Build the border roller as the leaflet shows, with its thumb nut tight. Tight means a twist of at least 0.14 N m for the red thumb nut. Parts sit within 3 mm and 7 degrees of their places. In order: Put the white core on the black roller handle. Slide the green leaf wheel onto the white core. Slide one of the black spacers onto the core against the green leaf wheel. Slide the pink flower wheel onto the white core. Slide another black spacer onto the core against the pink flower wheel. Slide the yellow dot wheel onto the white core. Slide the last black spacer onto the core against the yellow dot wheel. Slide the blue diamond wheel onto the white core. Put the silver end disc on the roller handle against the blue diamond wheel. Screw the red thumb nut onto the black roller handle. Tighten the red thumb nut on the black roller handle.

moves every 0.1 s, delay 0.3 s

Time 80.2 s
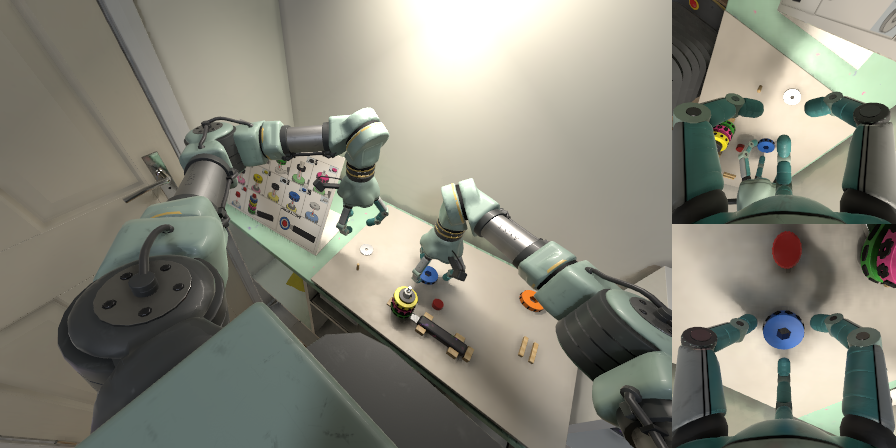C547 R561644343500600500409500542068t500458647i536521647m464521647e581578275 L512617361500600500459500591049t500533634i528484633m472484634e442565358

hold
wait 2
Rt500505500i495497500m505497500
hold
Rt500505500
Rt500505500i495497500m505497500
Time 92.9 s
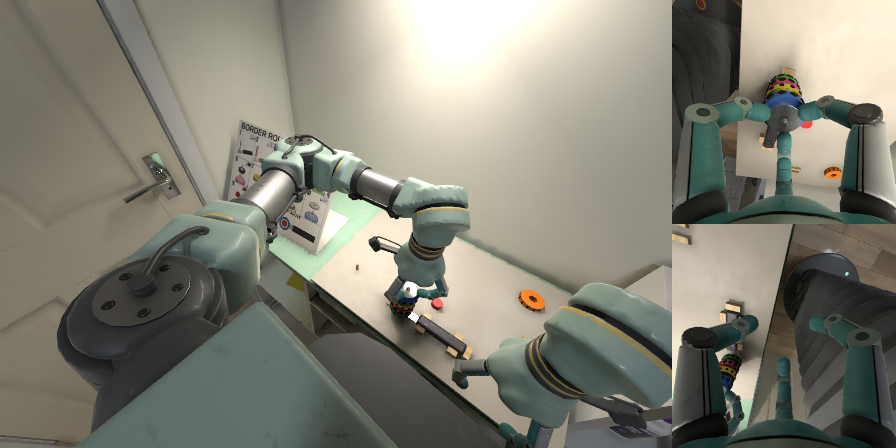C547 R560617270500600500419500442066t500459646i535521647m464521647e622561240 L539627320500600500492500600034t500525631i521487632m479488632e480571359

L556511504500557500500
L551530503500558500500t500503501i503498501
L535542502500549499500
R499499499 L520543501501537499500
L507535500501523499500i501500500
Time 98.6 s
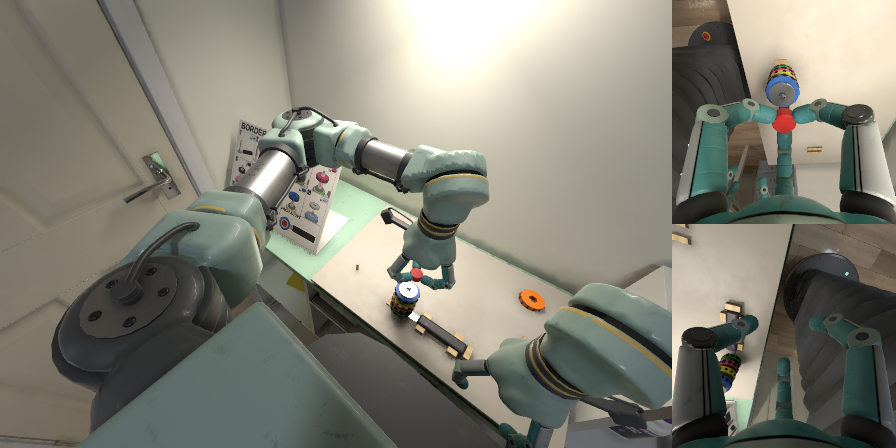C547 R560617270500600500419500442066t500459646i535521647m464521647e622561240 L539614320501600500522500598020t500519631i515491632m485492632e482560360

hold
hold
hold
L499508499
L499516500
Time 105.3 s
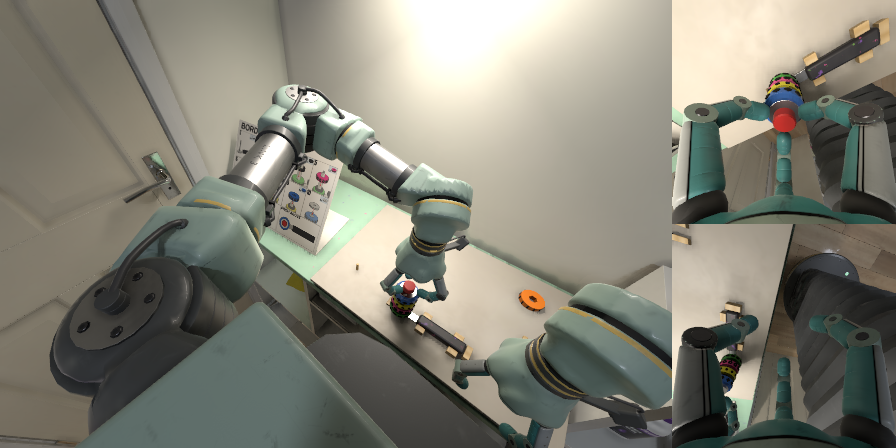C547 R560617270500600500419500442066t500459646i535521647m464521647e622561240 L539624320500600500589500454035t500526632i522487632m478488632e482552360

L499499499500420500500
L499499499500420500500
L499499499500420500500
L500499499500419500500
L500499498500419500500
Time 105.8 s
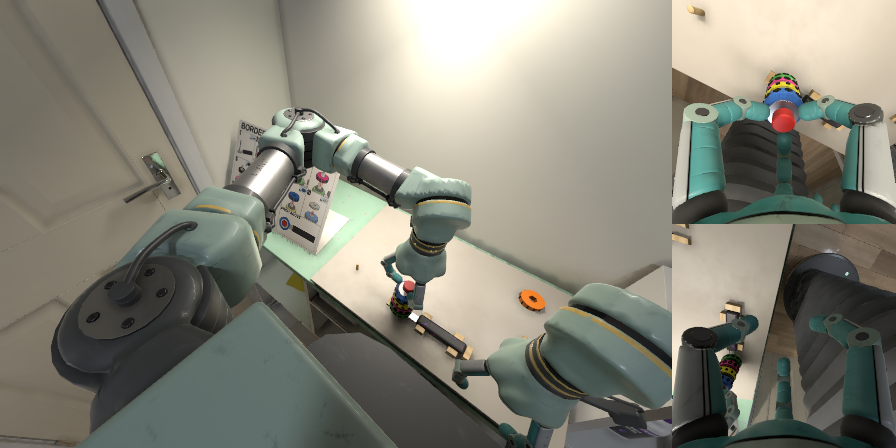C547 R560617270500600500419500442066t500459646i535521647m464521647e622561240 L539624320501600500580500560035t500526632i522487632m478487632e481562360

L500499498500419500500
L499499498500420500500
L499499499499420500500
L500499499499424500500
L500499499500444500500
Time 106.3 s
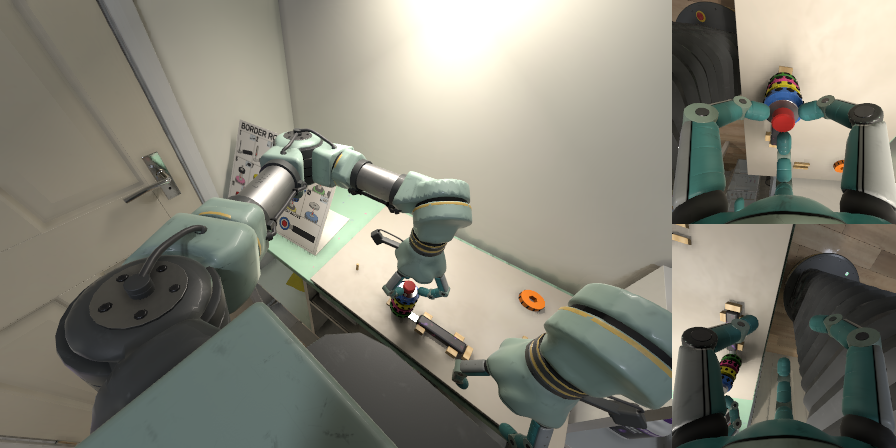C547 R560617270500600500419500442066t500459646i535521647m464521647e622561240 L539624320501600500480500598035t500526632i522487632m478487632e480572358

hold
hold
L500498499500496500500
hold
L499499499
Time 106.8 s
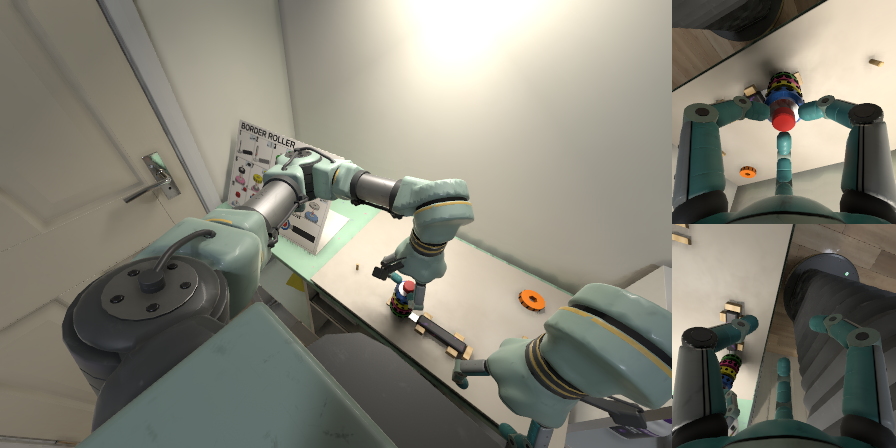C547 R560617270500600500419500442066t500459646i535521647m464521647e622561240 L539624320501600500416500555035t500526632i522487632m478487632e481578357

L499499499
L499499499500501500500t500494500i496502500m504502500
L499499499500502500500
L499499499500504500500i496502500
L499499499500506500500t500497500i496503500m504502500
L499499499500519500500i496503500
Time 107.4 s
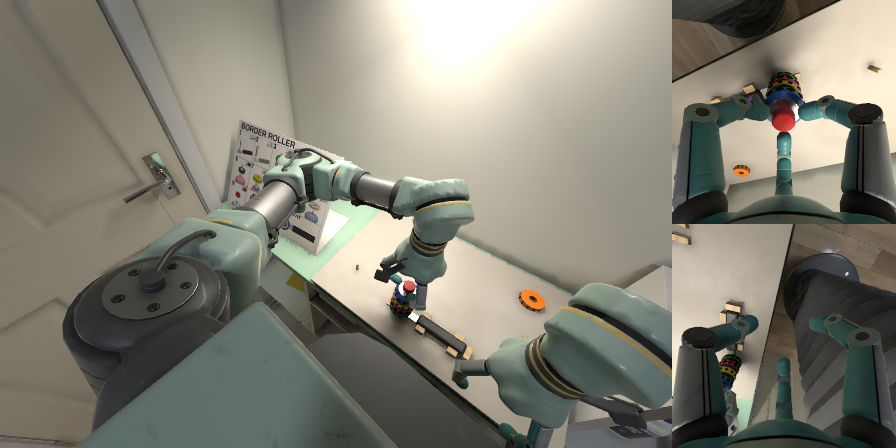C547 R560617270500600500419500442066t500459646i535521647m464521647e622561240 L539624320500600500415500552031t500523632i521488632m480488632e480578357

L499499499500540500500t500497500i498501500m504502500
L500499499500560500500t500500499i498502498m502501499
L499500499500571500500t500496497i493505495m507504495
L499499499500576500500t500492494i488508491m512507491
L499499499500577500500m512507491
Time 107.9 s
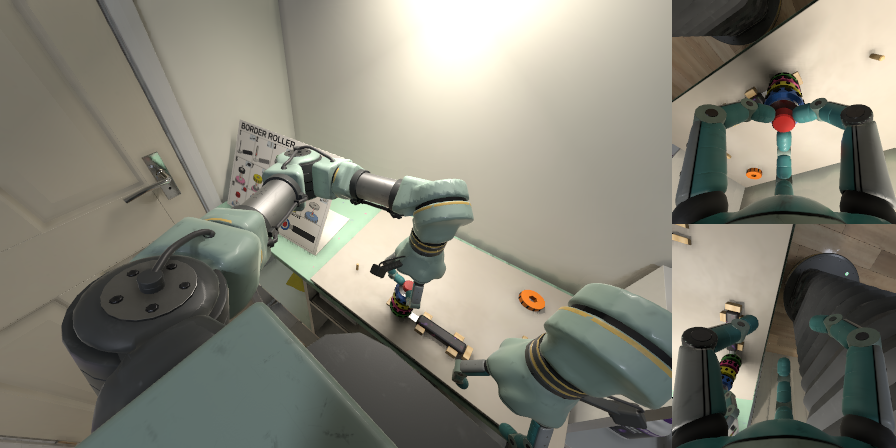C547 R560617270500600500419500442066t500459646i535521647m464521647e622561240 L539624320500600500432500573022t500519633i517490633m483490633e480575358

L500498498500578500500m512506492
L500498498500578500500
L499498498500578499500
L499498499500578499500t500493496
L499498499500578500500
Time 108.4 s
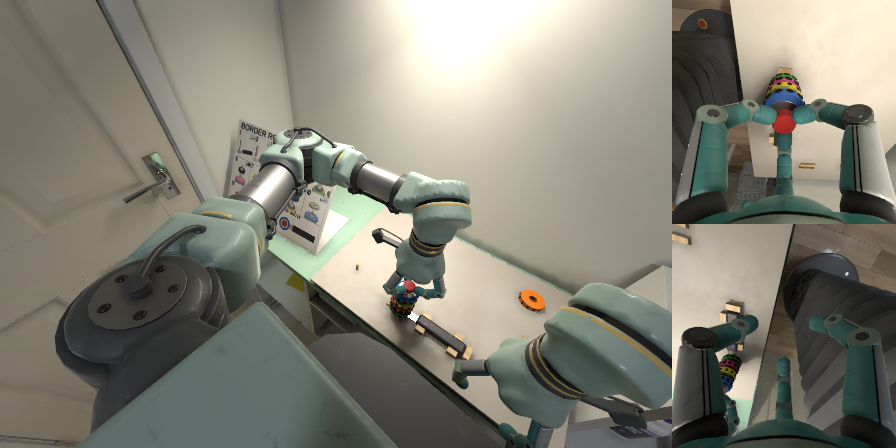C547 R560617270500600500419500442066t500459646i535521647m464521647e622561240 L539625320500600500530500595020t500518631i515491631m484491631e481565359

L499498499500578500500
L500498499500578500500
L500498499500577499500
L499498499500577499500
L499498499500578500500
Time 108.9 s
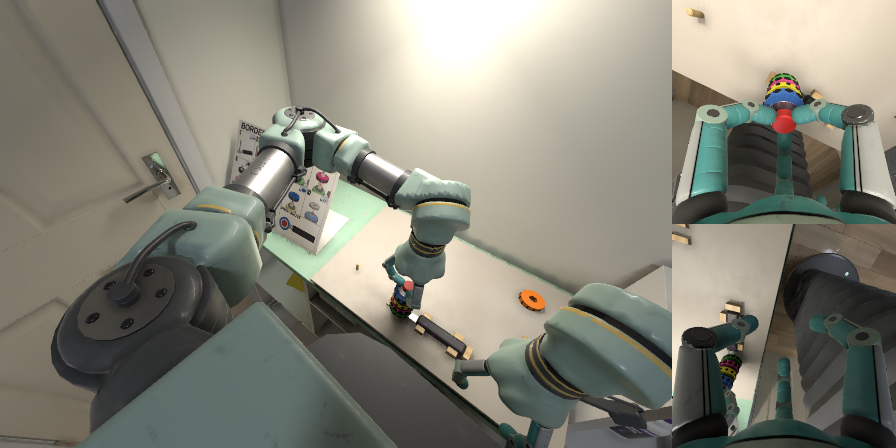C547 R560617270500600500419500442066t500459646i535521647m464521647e622561240 L539625320500600500596500528020t500518631i515491631m484491631e482557360

L499499499501578500500
L499499499501578500500
L499499499500578500500
L499499499500578500500
L499499499500578500500
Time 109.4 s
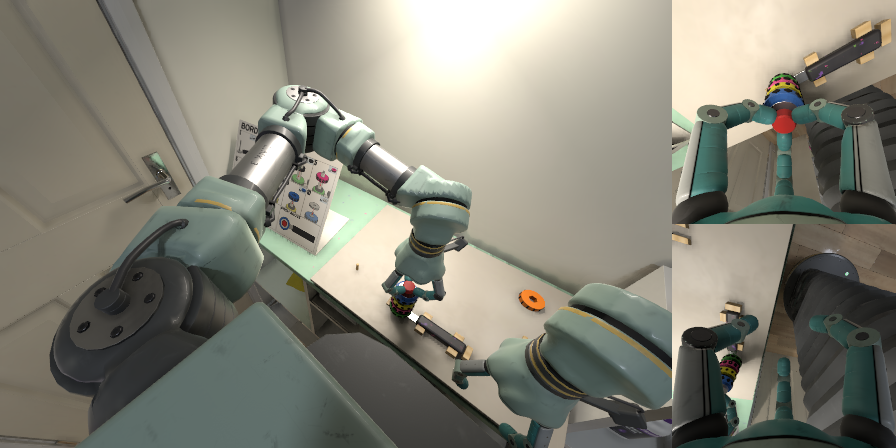C547 R560617270500600500419500442066t500459646i535521647m464521647e622561240 L539625320500600500562500421020t500518631i515491631m484491631e483547359

L499499499500578500500
L499498499500578500500
L499498499500578500500
L499498499500578500500
L499499499501578500500
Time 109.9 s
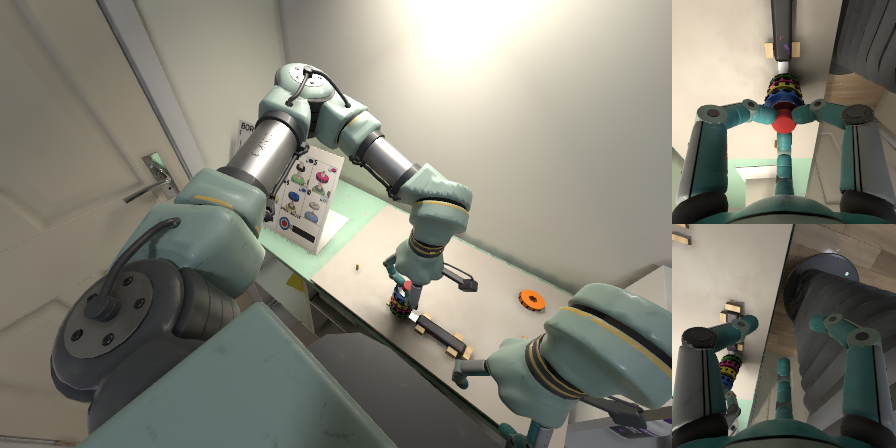C547 R560617270500600500419500442066t500459646i535521647m464521647e622561240 L538625320500600500459500409020t500518631i515491631m484491631e485540358

L499499499501565500500
L500498499500542500500i490508493
hold
hold
hold
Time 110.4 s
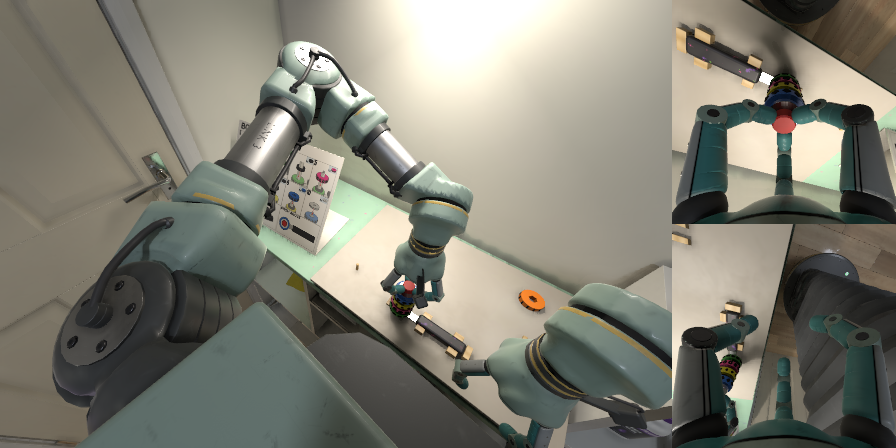C547 R560617270500600500419500442066t500459646i535521647m464521647e622561240 L538625320500600500401500487020t500518631i515491631m484491631e488534356

hold
L499498499500497500500t500494497i492506495m509505494
L499498499500491500500t500498499i497502498m503502498
L499498499500470500500t500501500i501500500m499500500
L499498499500448500500t500502500i502499500m498499500
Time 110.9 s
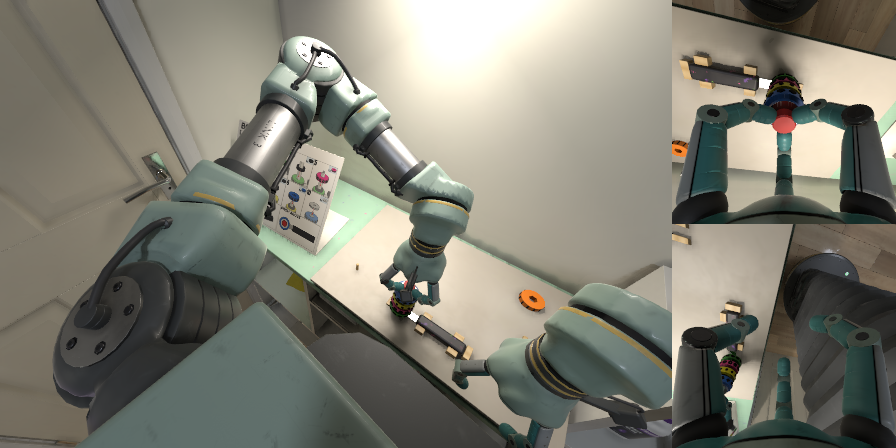C547 R560617270500600500419500442066t500459646i535521647m464521647e622561240 L539625320500600500400500497020t500518631i515491632m484491631e488533355

L499498499500431500500t500503500i502498500m497499500
L499498499500423500500t500504500i503497500m497498500
L499498499500421500500t500504500i505496500m496498500
L499498499500420500500i504497500
L499498499500420500500t500502501
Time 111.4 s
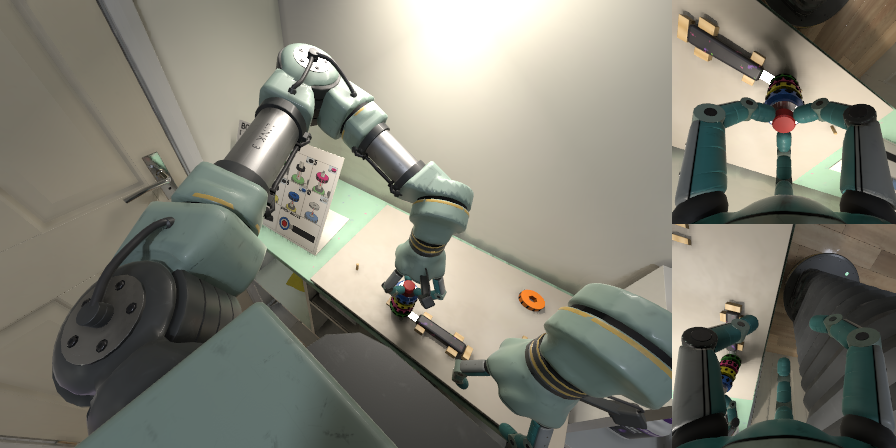C547 R560617270500600500419500442066t500459646i535521647m464521647e622561240 L539625320500600500412500453025t500521632i518491632m482490632e486536357

L499499499500419500500
L500499499500419500500m499499501
L500499499500419500500e498517502
L500499499500419500500
L499499499500419500500
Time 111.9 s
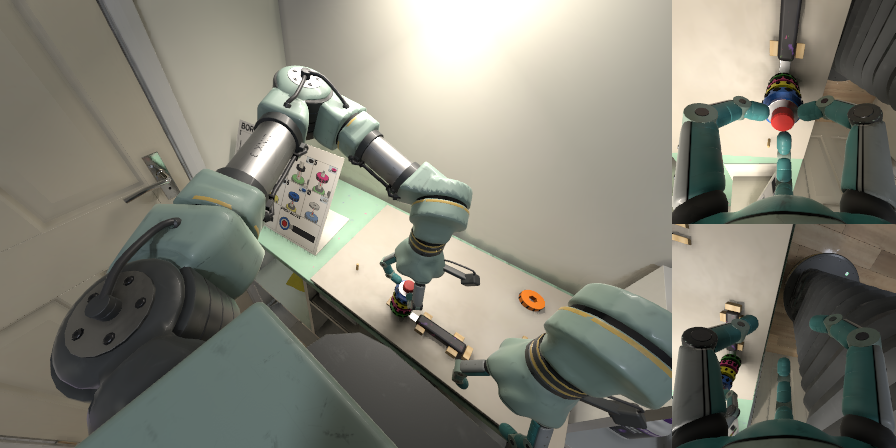C547 R560617270500600500419500442066t500459646i535521647m464521647e622561240 L538625320500600499503499400035t500525632i522487632m478488632e484543359

L499499498500420500500
L499499498500420500500
L500499499500420500500
L500499499500419500500
L500499499500419500500
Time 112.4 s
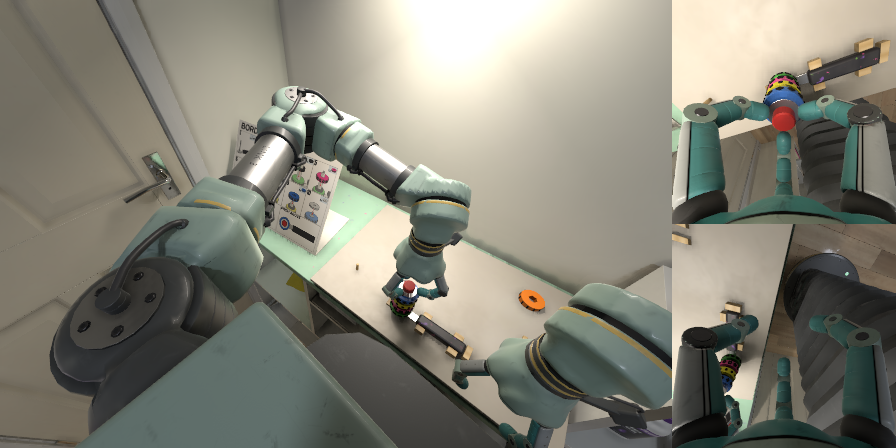C547 R560617270500600500419500442066t500459646i535521647m464521647e622561240 L538625320501600500595499470036t500526633i522487632m478487633e482553360

L499499499500419500500
L499499499500420500500
L499499499499420500500
L500499499499420500500
L500499499500419500500
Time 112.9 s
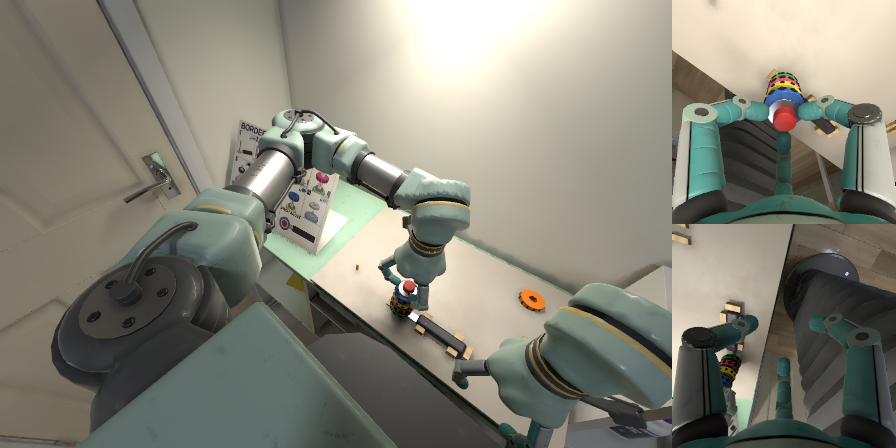C547 R560617270500600500419500442066t500459646i535521647m464521647e622561240 L539625320501600500568499573036t500526633i522487632m478487633e481562360

L500499499500419501500
L500499498500419500500
L500499498500420500500
L499499498500424500500
L499499499500445500500
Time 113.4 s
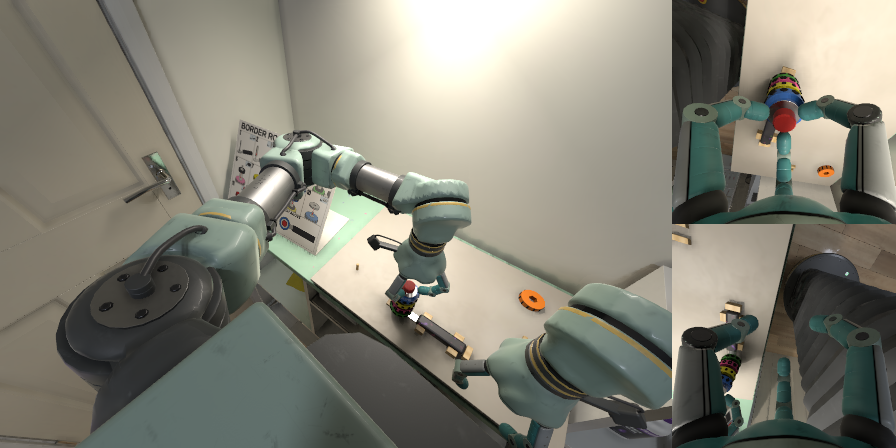C547 R560617270500600500419500442066t500459646i535521647m464521647e622561240 L539625320500600500464500593036t500526633i522487632m478487633e480572358

L499499499500468500500
hold
hold
hold
hold
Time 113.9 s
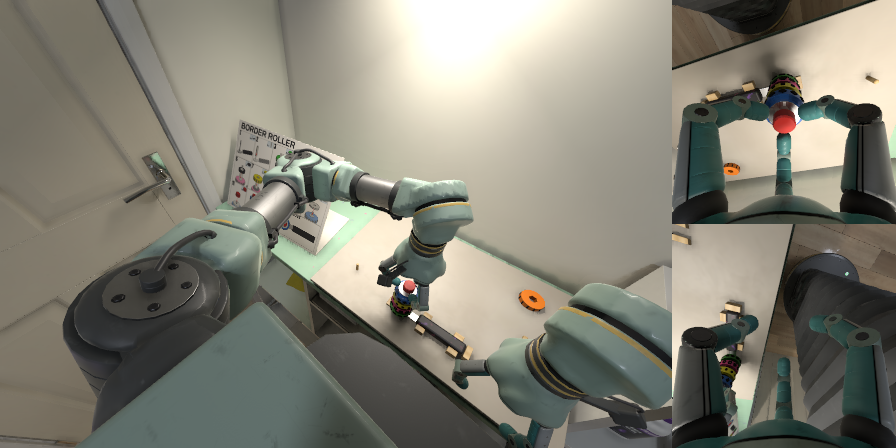C547 R560617270500600500419500442066t500459646i535521647m464521647e622561240 L538625320500600500408500538036t500526633i522487632m478487633e480579357

L500499499500502500500t500495500i496502500m505503500
L500499499500503500500
L500498499500505500500t500496500i496502500
L500498499500510500500t500497500i496503500m505503499
L499499499500530500500t500497500i496503500
L499500499500552500500t500497500i496503500m500500499
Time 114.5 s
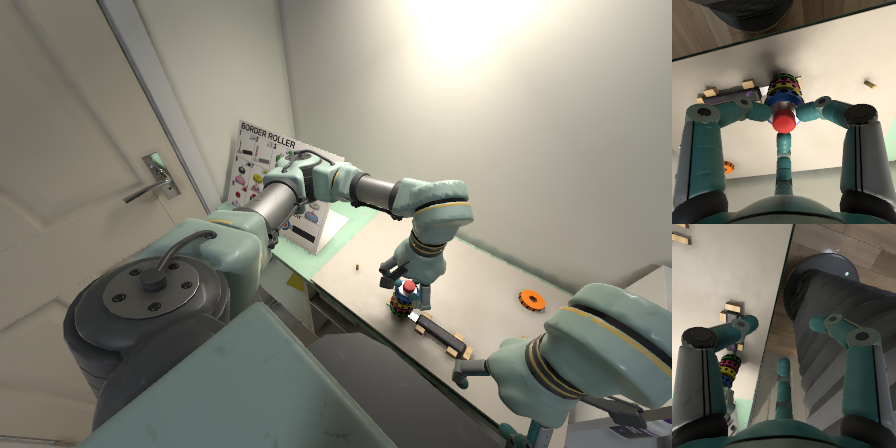C547 R560617270500600500419500442066t500459646i535521647m464521647e622561240 L539625320500600500408500538028t500521633i519488632m481489633e480579357

L499499499500569500500t500500499i498501499m502501499
L500499499500576500500t500497497i494503496m508504495
L500499499500579500500t500493495i491506493m514507492
L500499499500580500500t500491495i489507492m515507490
L499498499500580500500
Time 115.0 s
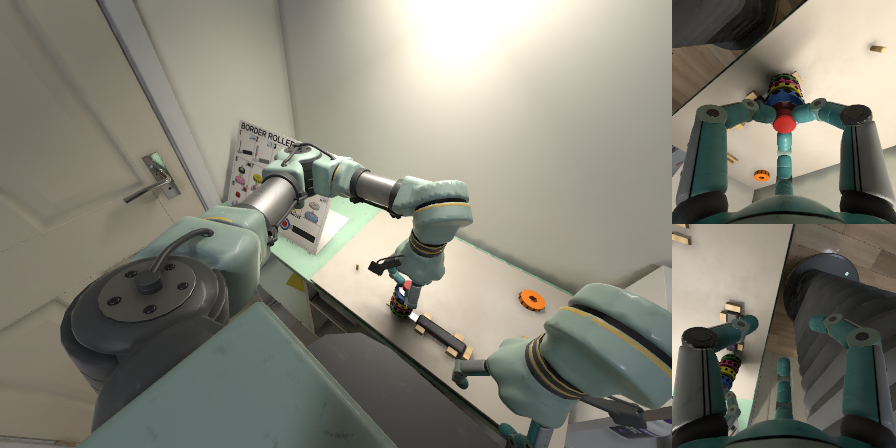C547 R560617270500600500419500442066t500459646i535521647m464521647e622561240 L539625320500600500443500582022t500519632i516491632m482491633e480572358

L499498499500580499500m513507491
L499498499500580499500
L499498499500580500500t500492495
L499498499500580500500
L500498499500580500500
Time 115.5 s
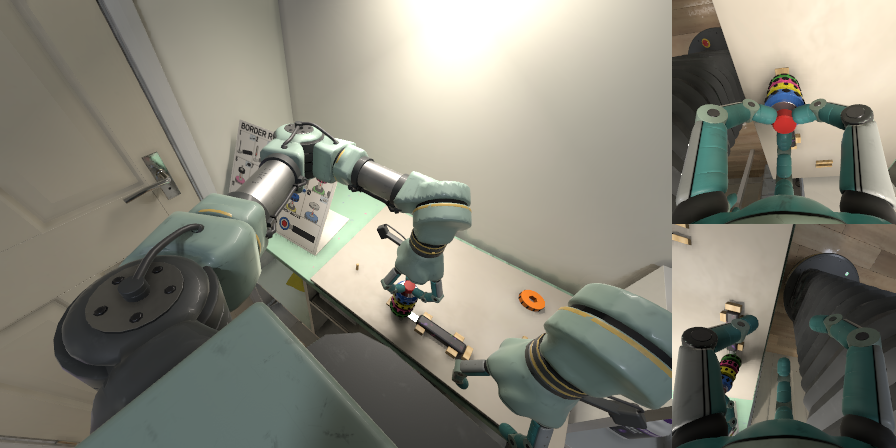C547 R560617270500600500419500442066t500459646i535521647m464521647e622561240 L539625320500600500538500592020t500518632i515491631m484491632e481564359

L500498499500580500500
L500498499500581499500
L499499499500581500500
L499499499500580500500
L499499499500580500500
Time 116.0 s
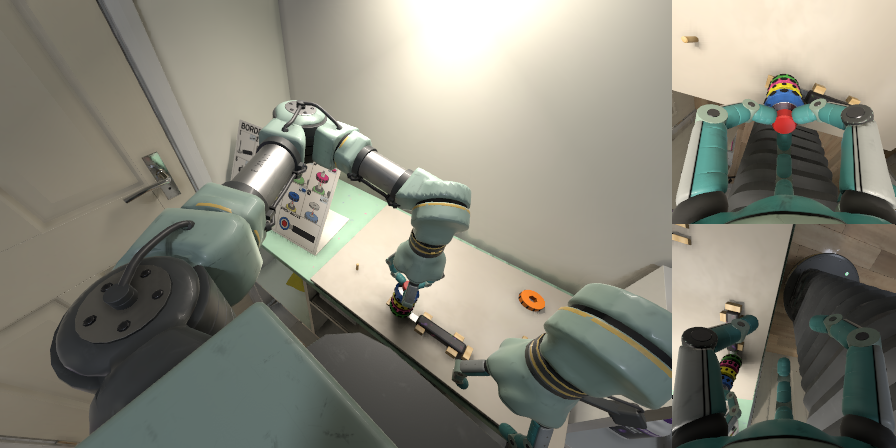C547 R560617270500600500419500442066t500459646i535521647m464521647e622561240 L539625320500600500600500495020t500518632i515491631m484491632e482553360

L499499499500580500500
L499499499500580500500
L499499499500580500500
L499499499500580500500
L499498499500581500500
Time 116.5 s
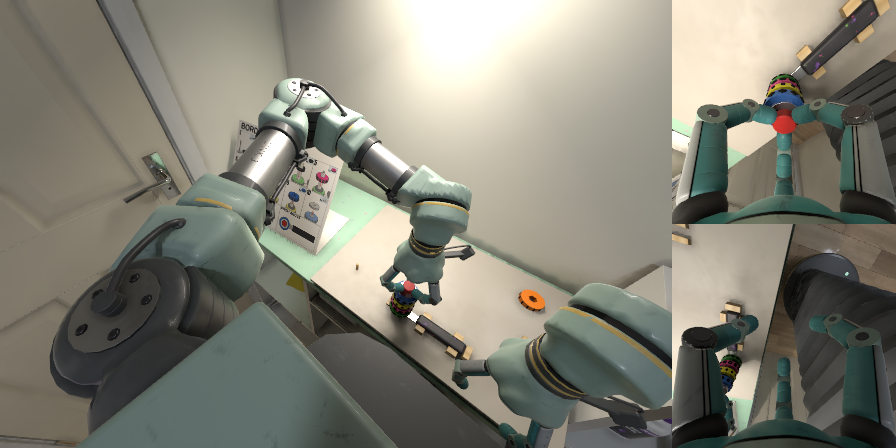C547 R560617270500600500419500442066t500459646i535521647m464521647e622561240 L539625320500600500539500408020t500518632i515491631m484491632e484545359

L499498499501581500500
L499499499501580500500
L499498500501580500500
L499498500500576500500
L499498500500556500500
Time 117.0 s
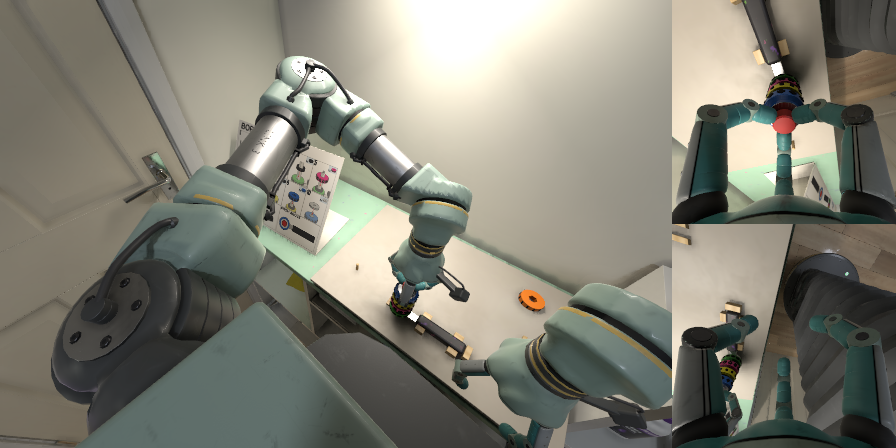C547 R560617270500600500419500442066t500459646i535521647m464521647e622561240 L539625320500600500434500425020t500518631i515491631m484491632e486537357

L499498499500532500500
Lt500494497i490505494m511507492
Lt500496498i492503496m509506494
hold
hold
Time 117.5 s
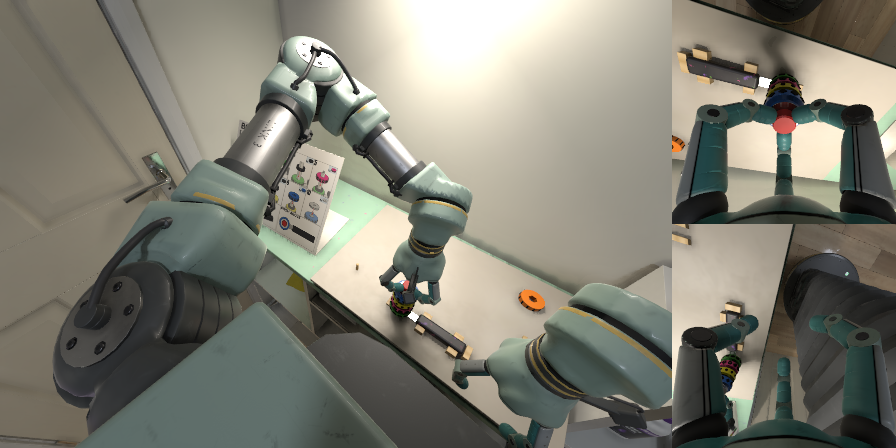C547 R560617270500600500419500442066t500459646i535521647m464521647e622561240 L538625320500600500400500495020t500518632i515491631m484491632e488533355

L499499499500497500500t500498499i496502498m505503497
L499499499500490500500t500500499i499500500m501500500
L499498499500470500500t500501500i501499500m499499500
L499498499500448500500t500503500i502499500m498499500
L499498499500431500500t500504500i503498499m497499499
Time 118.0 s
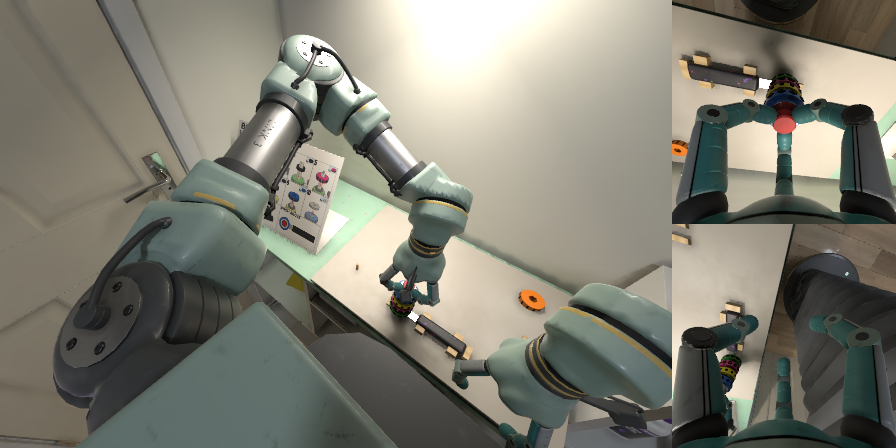C547 R560617270500600500419500442066t500459646i535521647m464521647e622561240 L538625320500600500400500494021t500519632i516491632m484491633e488533356

L499498499500423500500t500505500i505497499m495498499
L499498499500420500500i504497500m495498499
L499498499500420500500i503498501m497498500
L500499499500420500500t500501501
L500499499500420500500
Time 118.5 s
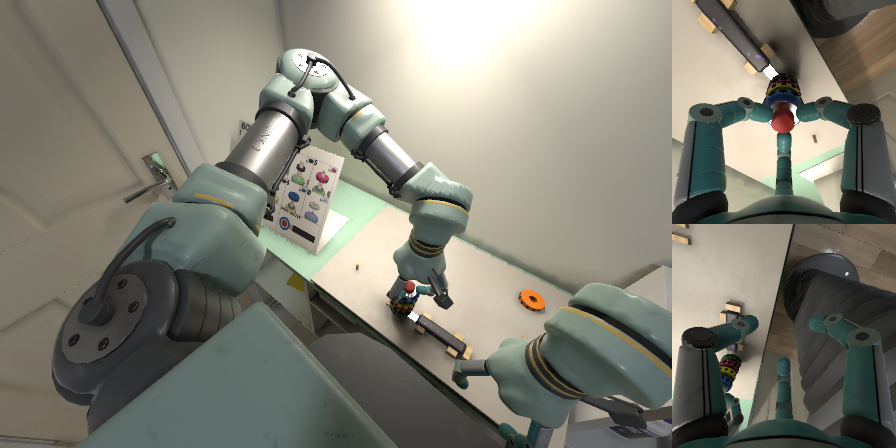C547 R560617270500600500419500442066t500459646i535521647m464521647e622561240 L538625320500600500441500420032t500524632i521488631m479488632e486538357

L500499499500419500500e498517502
L499499499500419500500
L499499499500419500500
L500498499500420500500
L500498499500420500500
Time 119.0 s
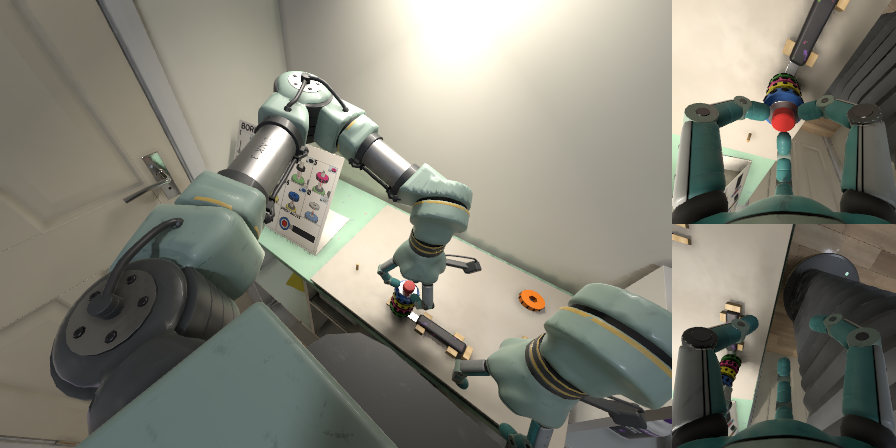C547 R560617270500600500419500442066t500459646i535521647m464521647e622561240 L539625320500600500536500407035t500525633i522488632m478487632e484544359

L500498499500419500500
L499499499500419500500
L499499499500419500500
L499499499500420500500
L500499499500420500500
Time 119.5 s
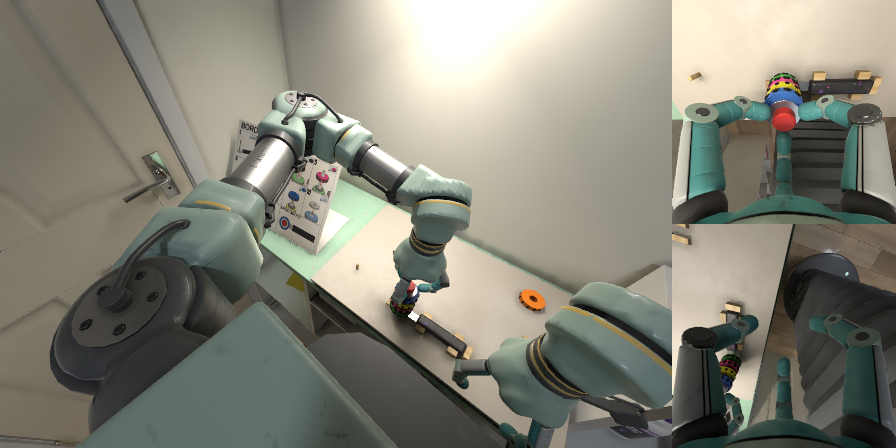C547 R560617270500600500419500442066t500459646i535521647m464521647e622561240 L539624320500600500600500492035t500525633i522488632m478487632e482552360

L500499498500420500500
L500499498500419500500
L500499498500419500500
L499499499500419500500
L499499499500420500500
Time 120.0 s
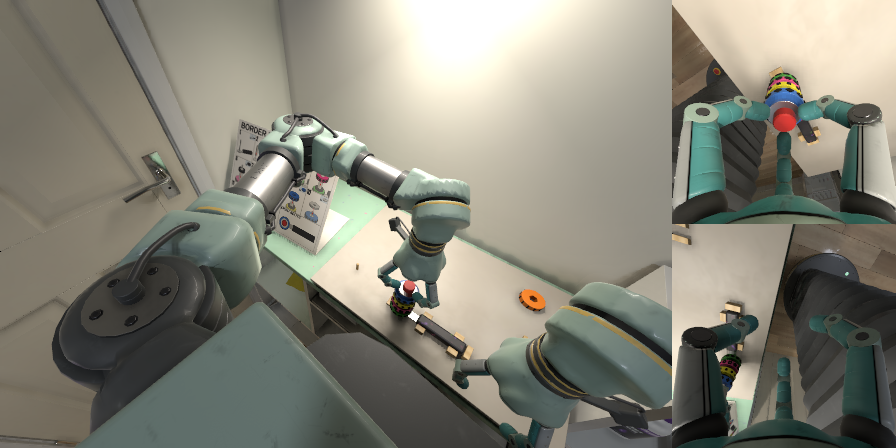C547 R560617270500600500419500442066t500459646i535521647m464521647e622561240 L539624320501600500541500591035t500525633i522488632m478487632e481563360

L499499499500420500500
L500499498499420500500
L500499498499424500500
L500499499500444500500
L499499499500468500500
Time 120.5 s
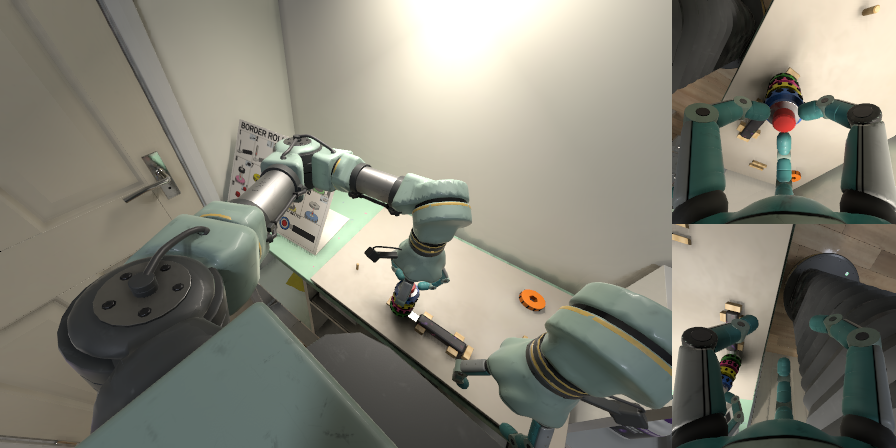C547 R560617270500600500419500442066t500459646i535521647m464521647e622561240 L539624320501600500435500576035t500525633i522488632m478487632e480574358

hold
hold
hold
hold
L500499499500501501500t500494500i496502501m504502501
